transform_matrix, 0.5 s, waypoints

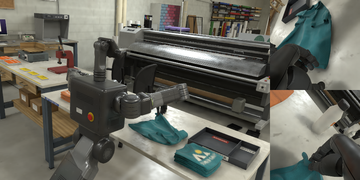R 594 12 66, 7 3 -100, 91 40 7, 0, tips 15 42 126, 20 54 127, 2 48 126, -12 47 122, -27 49 109. L 356 141 83, 0 0 -100, -37 93 0, 35, tips 15 -22 124, 21 -72 126, 4 -72 125, -13 -73 121, -27 -75 109. Base. Camera -770 -941 778, 71 63 -31, 68 -74 6
right matrix: -0.404 0.913 0.066 0.594 0.915 0.403 0.026 0.012 -0.003 0.071 -0.997 0.066; gripper: 0.000; thumb: 0.015 0.042 0.126; index: 0.020 0.054 0.127; middle: 0.002 0.048 0.126; ring: -0.012 0.047 0.122; little: -0.027 0.049 0.109
left matrix: -0.929 -0.369 0.001 0.356 -0.369 0.929 -0.002 0.141 0.000 -0.002 -1.000 0.083; gripper: 0.035; thumb: 0.015 -0.022 0.124; index: 0.021 -0.072 0.126; middle: 0.004 -0.072 0.125; ring: -0.013 -0.073 0.121; little: -0.027 -0.075 0.109
base: 0.000 0.000 0.000

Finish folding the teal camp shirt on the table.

right matrix: -0.439 0.894 0.087 0.603 0.898 0.438 0.039 0.011 -0.003 0.095 -0.995 0.066; gripper: 0.001; thumb: 0.018 0.076 0.110; index: 0.020 0.033 0.118; middle: 0.005 0.039 0.121; little: -0.028 0.048 0.109
left matrix: -0.930 -0.369 -0.002 0.386 -0.369 0.930 -0.001 0.080 0.002 0.000 -1.000 0.051; thumb: 0.015 -0.021 0.125; index: 0.021 -0.072 0.125
